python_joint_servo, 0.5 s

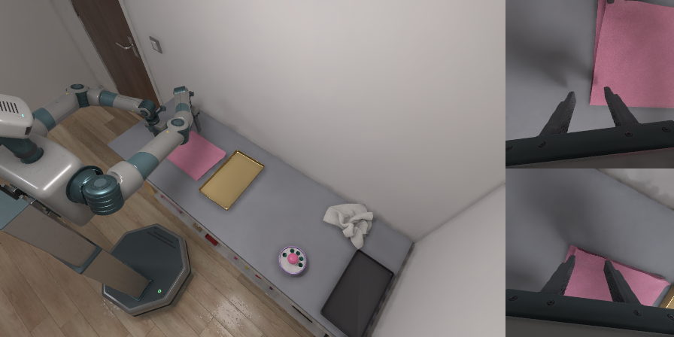R joints 74 -1 -85 40 -108 85 40, 753 -30 64, -1 -11 -99, 3 -99 11, 60. L joints 73 25 -93 98 -106 78 75, 581 62 68, 0 -8 -100, 2 -100 8, 60. Torso joints 785. Base. Camera -68 -886 1283, 49 27 -83, 47 -88 -1
right.servo_j([1.292, -0.019, -1.488, 0.696, -1.894, 1.491, 0.704])
right.gripper.move(0.060)
left.servo_j([1.275, 0.442, -1.617, 1.706, -1.843, 1.359, 1.309])
left.gripper.move(0.060)
torso.move(0.785)
base.move(0.000, 0.000, 0.000)

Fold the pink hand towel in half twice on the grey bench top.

right.servo_j([1.272, -0.210, -1.486, 0.329, -1.903, 1.434, 0.769])
right.gripper.move(0.063)
left.servo_j([1.224, 0.427, -1.640, 1.723, -1.870, 1.286, 1.124])
